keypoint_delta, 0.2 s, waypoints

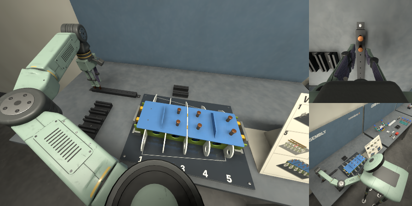R -327 417 531, 0 100 0, 20 0 98, 28. Base. Head 0 49. Camera 482, 0 75 66, 100 0 0

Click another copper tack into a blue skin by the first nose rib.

R501505500500500500500500500 B500500500
